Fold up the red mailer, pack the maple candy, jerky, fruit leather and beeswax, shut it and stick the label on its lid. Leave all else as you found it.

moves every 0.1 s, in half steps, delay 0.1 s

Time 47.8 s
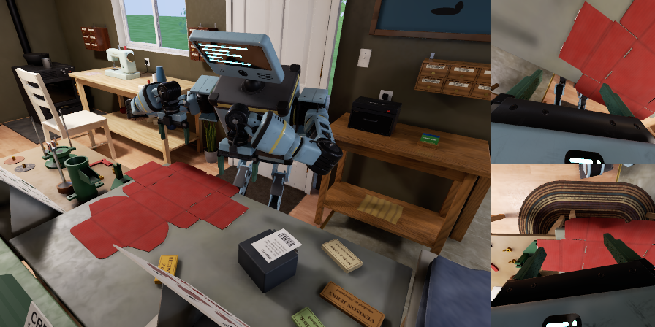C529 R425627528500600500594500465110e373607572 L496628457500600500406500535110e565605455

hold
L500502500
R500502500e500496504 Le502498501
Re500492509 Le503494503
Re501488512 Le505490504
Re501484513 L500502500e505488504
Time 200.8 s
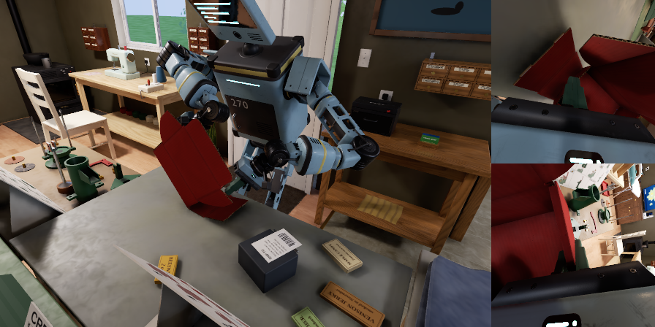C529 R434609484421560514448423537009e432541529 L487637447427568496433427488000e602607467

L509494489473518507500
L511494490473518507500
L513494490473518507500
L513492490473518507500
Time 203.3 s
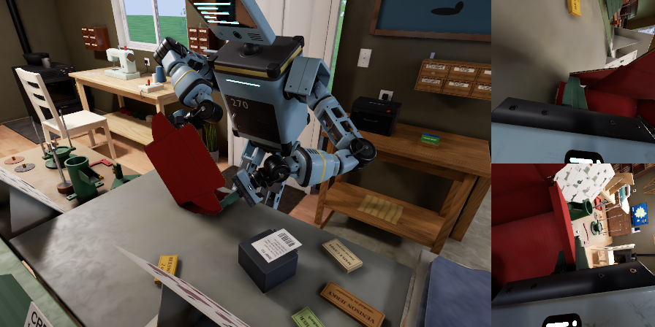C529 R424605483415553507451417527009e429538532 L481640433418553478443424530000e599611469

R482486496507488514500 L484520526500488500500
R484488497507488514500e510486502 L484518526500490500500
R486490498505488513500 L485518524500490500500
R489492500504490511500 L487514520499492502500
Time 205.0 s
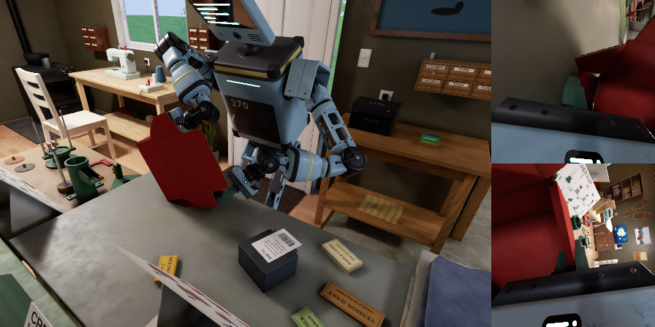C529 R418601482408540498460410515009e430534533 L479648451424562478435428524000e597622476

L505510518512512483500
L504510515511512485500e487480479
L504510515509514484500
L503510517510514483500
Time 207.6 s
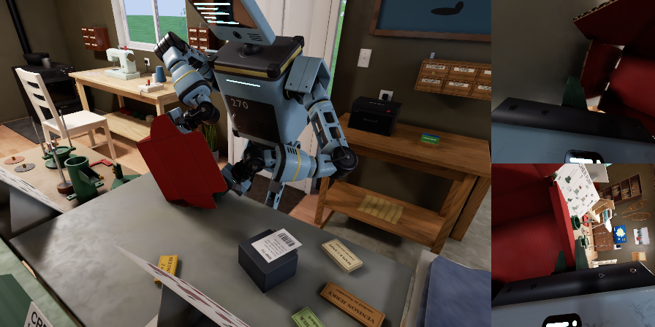C529 R418601482408539498461409515009e430534533 L476652462440579512425439528000e585617467

L489494504505500513500
L489496504503500512500
L489498504503498512500
L487498505502496514500
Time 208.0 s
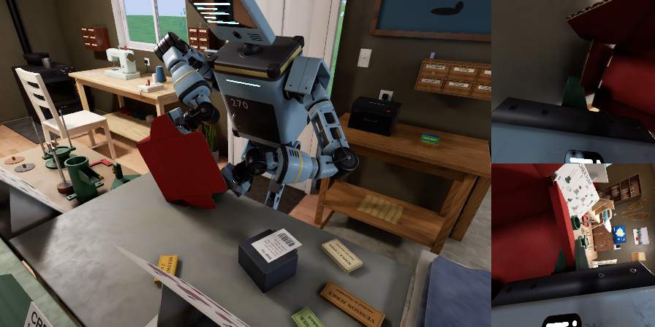C529 R418601482408539498461409515009e430534533 L474651463433573514431432525000e586619469

L487498505502496514500
L488500508501498512500
L489500506500498511500
L489500506500498509500
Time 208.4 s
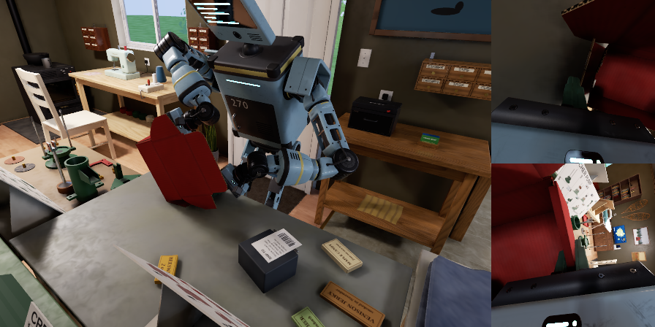C529 R418601482408539498461409515009e430534533 L471651464426566513438425523000e587621471

L489498504501496507500
L489498504499496506500
L489498506
L490500502498498504500
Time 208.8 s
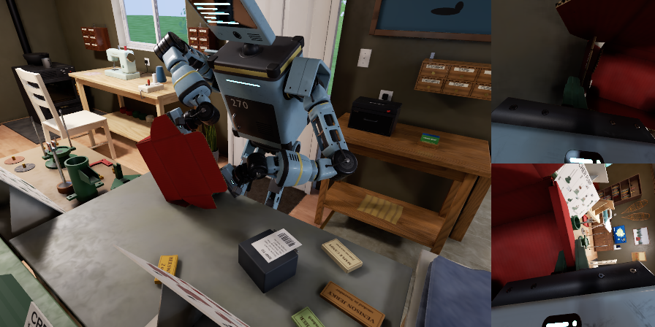C529 R418601482408539498461409515009e430534533 L469651465422562511441422521000e587623473

R503500499
hold
hold
hold
L504490500499498502500
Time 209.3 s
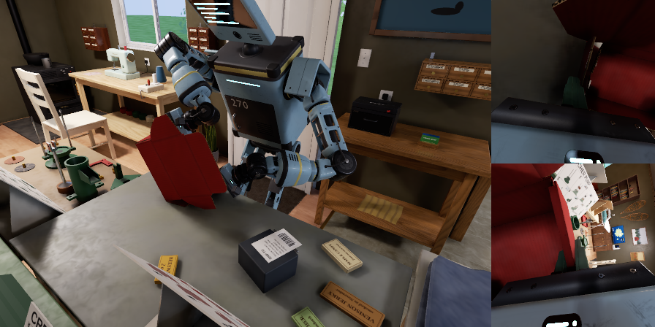C529 R418601482408538498462409514009e431534533 L468651466421560510442421522000e587624474

L511480500500496504500
L513474499500496504500
R497500501 L511474500498498504500
R491506505496502494500 L506478496
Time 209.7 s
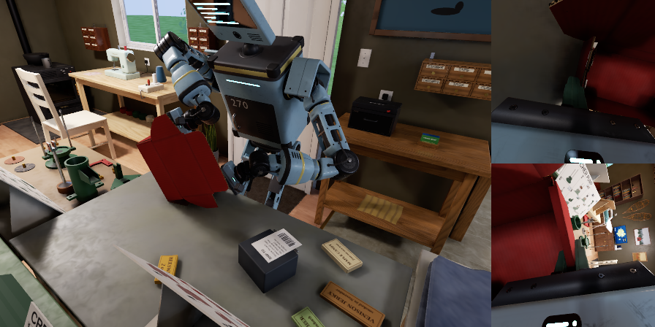C529 R418601482408540498460409514009e430534533 L470647466419559509444420520000e590623474

R485514509494504489500 L501484494500502500500
R484516511494504484500 L498486495500504500500
R485518509494504484500 L498488495500504500500
R485516509492504483500 L499488493499504497500
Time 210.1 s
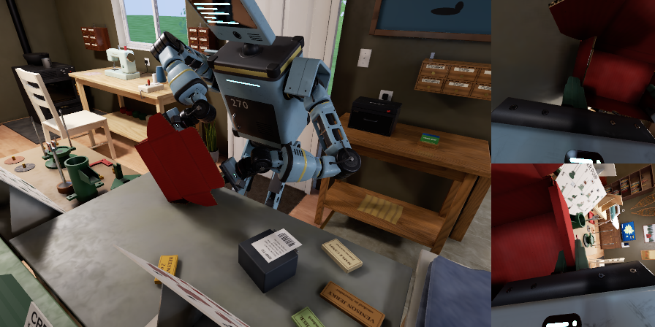C529 R416603484412547498454413519009e425534535 L471643465419558509445420522000e590621472

R485518509493504482500 L499488493499504497500e494486484
R486526511492506479500 L498490495498506495500
R489532515488506477500 L501488494495506491500
R489536515489506475500 L501486494494506489500
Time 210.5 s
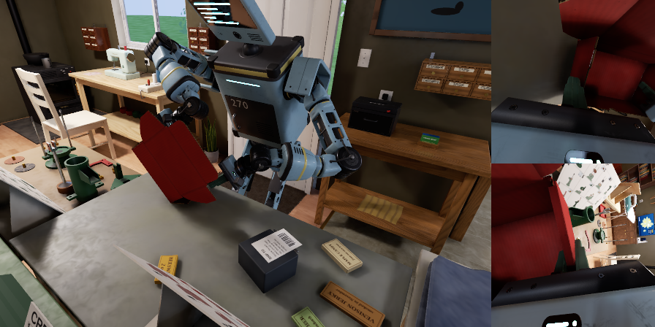C529 R412608486419558498444421525009e418535539 L470641463421560511443421524000e589619469

R487536514489506475500 L499488493496506489500
R487538514489506475500 L499490493496506489500
R488534512490504478500 L501490494496506489500
R492520507495502487500 L502494496496504494500
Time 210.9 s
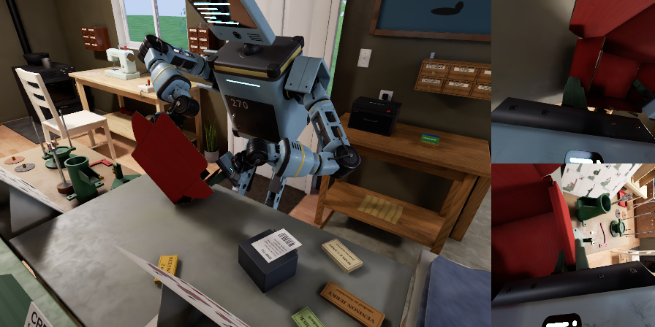C529 R409616489430572496432436535009e408538546 L471638462427567513439427530000e586616466

L501498498
hold
R500500500500500500500
hold
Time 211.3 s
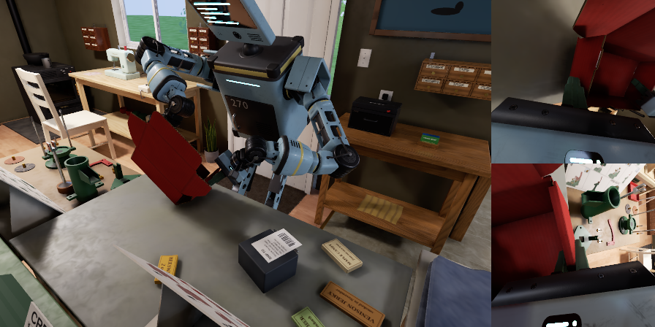C529 R408618490435576495429441537009e405540548 L471637461429569513437429532000e585615465

R499502502499500497500 L498498499501500498500
R499516506495502491500e489502510 L497494501496502494500
R502532510490504483500 L496490500494504489500
R503542512488506477500 L495488502493506486500
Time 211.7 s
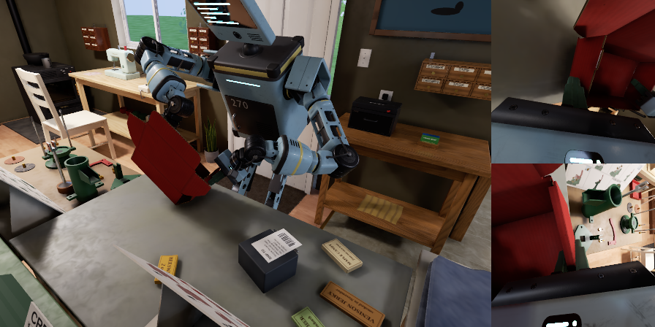C529 R408620491437577494427443539009e404540549 L471636461430571512436431534000e583614464

R501546512488506477500 L496488500491506485500
R503544512488504477500 L494488499491506485500
R503542512489504480500 L495488502491506485500
R507542510491504481500 L492490503493504486500
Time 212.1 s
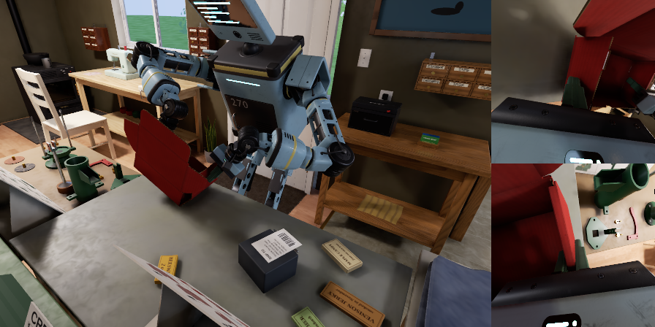C529 R408629494450586489421460547009e397546555 L470633461439579511430440540000e577611461

R509542509490504483500 L490494507493504486500
R512544508490504483500 L490496507491506485500
R512544508490504483500e484524517 L490496507490506487500
R510542507492504483500 L490496507492504488500
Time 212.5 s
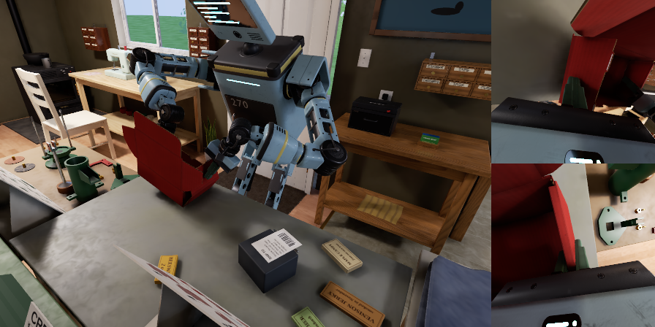C529 R410638496462591483419475553009e391552560 L468631462448585508426451546000e570608458

R510538507491504485500 L491496509492504488500
R507530503494502489500 L489496510492504488500
R506526501495502491500 L486500511492502488500
R509522500497502492500 L487502510493502490500
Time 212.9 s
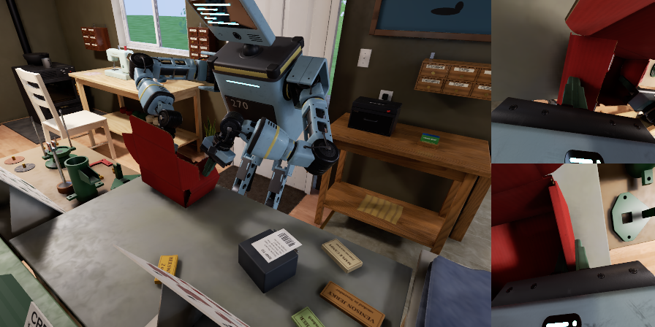C529 R412647497472593477418490556009e388558564 L466630464456590504424461552000e562606456

R508522501497502492500 L487504510493502490500
R508522501497502492500 L487504510494502489500
R505522502497502492500 L487504510494502489500
R504514502
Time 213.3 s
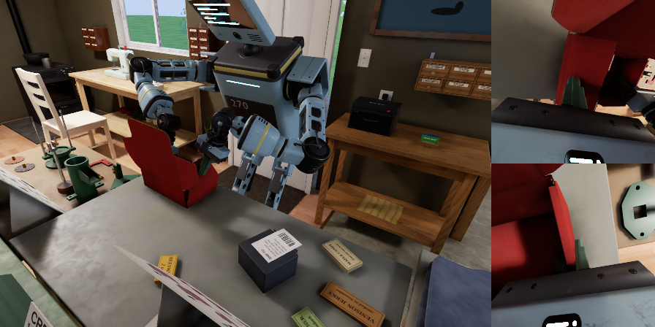C529 R414651497478594473418498558009e386562566 L463630466463593500422469554000e555604456

R502506501 L497504501498500499500
hold
hold
hold
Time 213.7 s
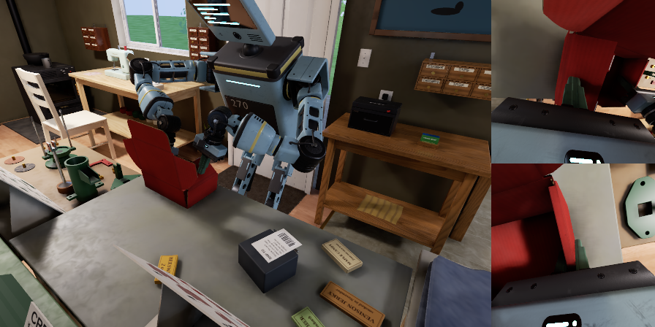C529 R414652497479594472419500558009e386563567 L462630467466594498422472555000e552604456

hold
L500502500497500497540
L498504499497500492540
L497506501495500491540
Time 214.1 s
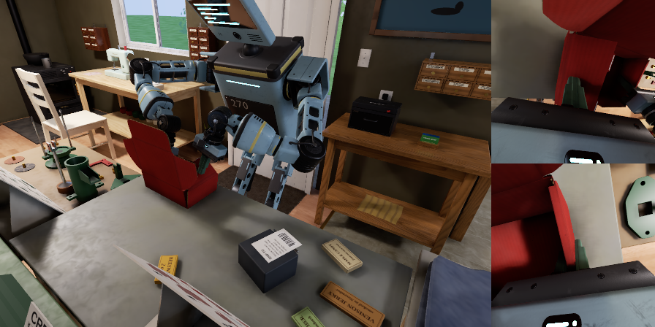C529 R414652497479594472419500558009e386563567 L462630467466594497421474556000e552603456

L497506501491500490533
L497506501491500490500
L497508501491500490500
L498512499492500488500
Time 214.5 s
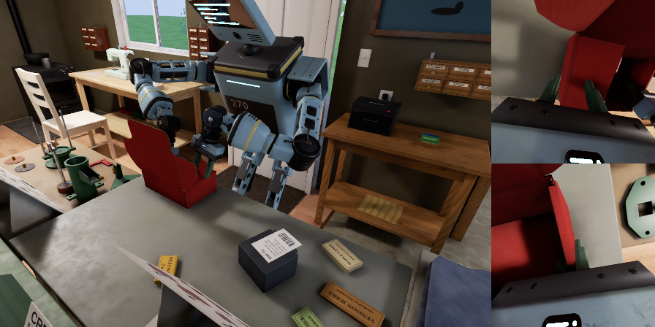C529 R414652497479594472419500558009e386563567 L462631467474596492420483557047e548602456

L502516496492500488500
L502516495493500490500
L502516496495500491500
L499514497494500493500
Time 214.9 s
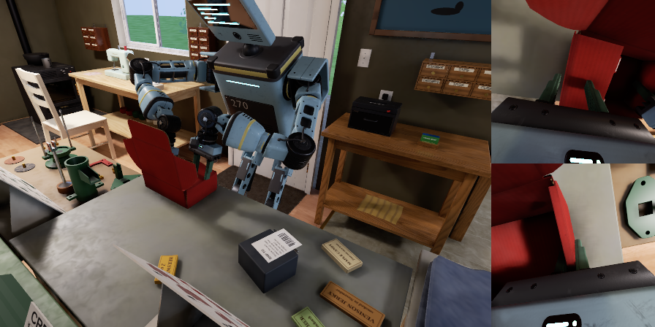C529 R415652497479594472419500558009e386563567 L462633467481597487419492558047e544601456

L498512499495500496500
hold
L501504498
hold
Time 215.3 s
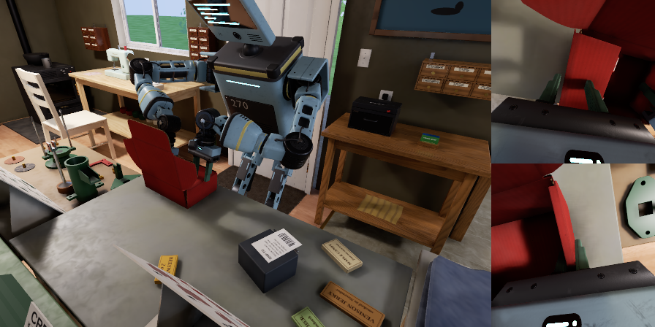C529 R415652497479594472419500558009e386563567 L462635467485598485418496558047e542601457

hold
hold
hold
L500504500502500501500
L501504498503500503500e512498499
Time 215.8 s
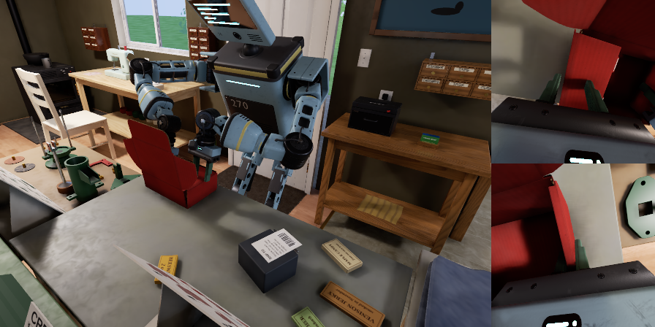C529 R415652497479594472419500558009e386563567 L462635467485598485418496558047e542601457

L501506498505500509500
L501506498505500509500
L501508498505500509500
L501506498507500510500
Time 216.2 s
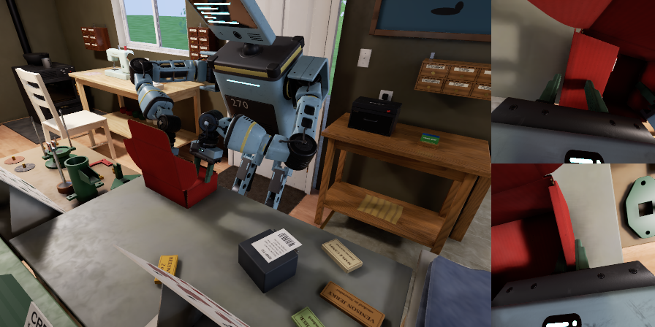C529 R415652497480594472419500558009e386563567 L462636467479597488419490558047e546602457

L501506498507500510500
L498504499505500509500
L496506500501500507500
L490508502499498506500
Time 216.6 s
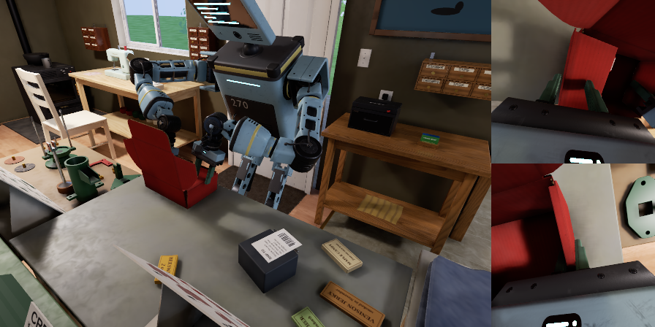C529 R415652497480594472419500558009e386563567 L462637466472596492420482557047e550604457

L490508502498498504500
L488506501495500502500
L491506500
hold
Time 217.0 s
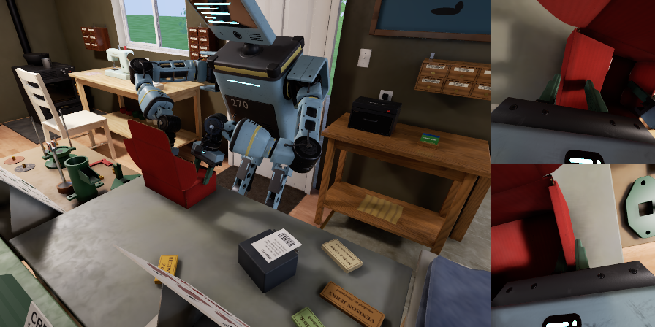C529 R415652497479594472419500558009e386563567 L460638467470595490420481557047e550605457

hold
L498504499
L498506499498498499500
L498510499495498496500
L497514497494500495500
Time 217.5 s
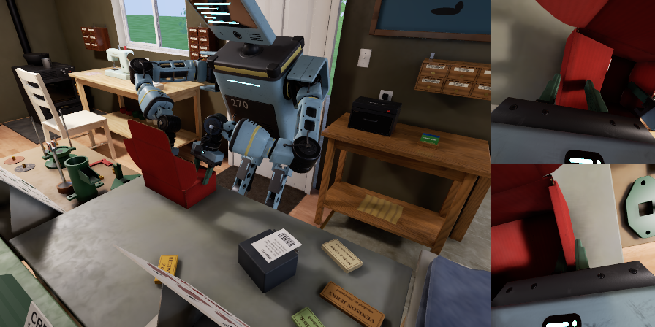C529 R415652497479594472419500558009e386563567 L460638467470595488420481557047e549605457

L497516497492500494500
L498518495489498495500
L497520497491498496500
L497520497492498494500
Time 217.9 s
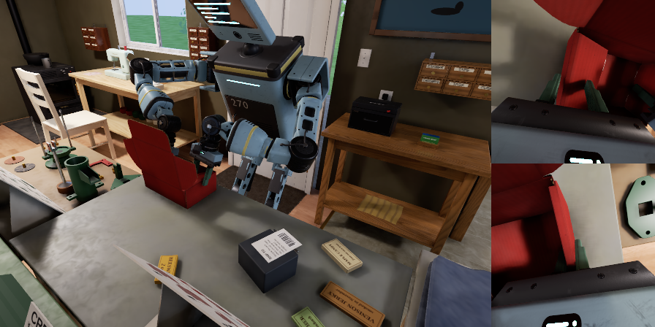C529 R415652497479594472419500558009e386563567 L460640467472595482419487558047e547605458

L497518497492500494500
L499512497492500494500
L501514498492500494500
L501514498492500494500
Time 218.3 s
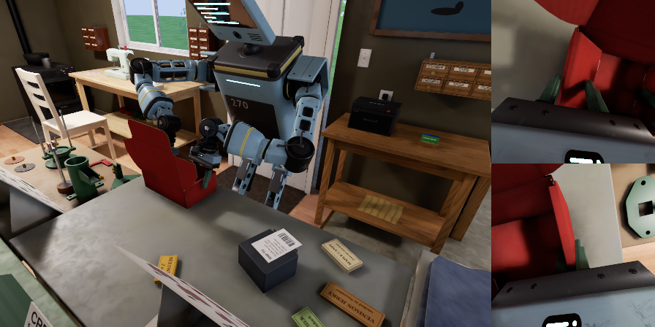C529 R415652497479594472419500558009e386563567 L459643467476594477419494558047e545606458

L502514496494500495500
L502512496495498496500
L502512496
L502512495496500498500
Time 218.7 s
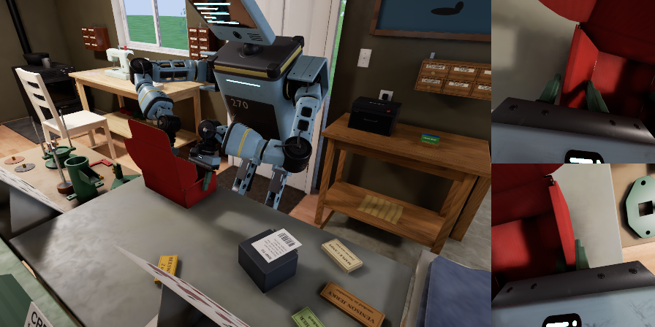C529 R415652497479594472419500558009e386563567 L459645466479594473418499558047e544606459

L502512495
L503514497
L504514495
L504512495
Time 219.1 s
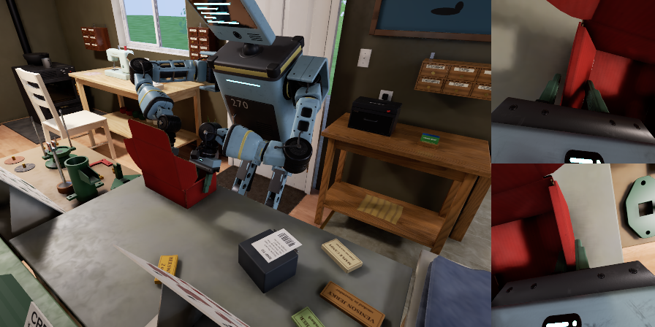C529 R415652497479594472419500558009e386563567 L460648466480594472418500558047e544607459

L503510493
L503512493
L505512494
L504510495
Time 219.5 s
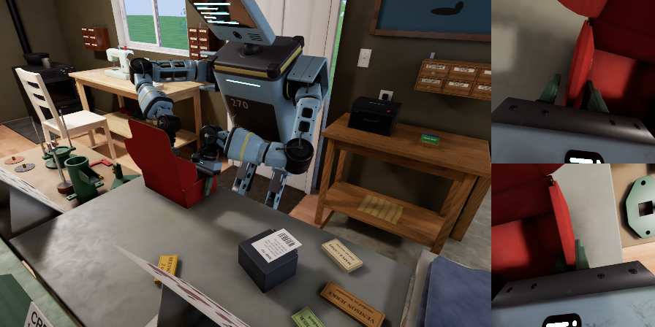C529 R415652497479594472419500558009e386563567 L461650465480594472418500558047e546608460

L502508495
hold
hold
hold
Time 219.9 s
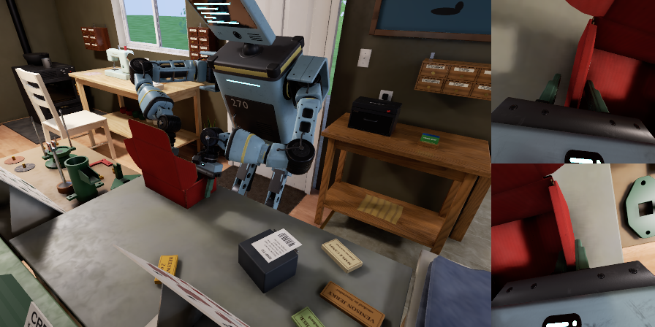C529 R415652497479594472419500558009e386563567 L461651464480594472418500558047e547608460

L501502498501500498494
hold
L501502498500500500494
Le500494496
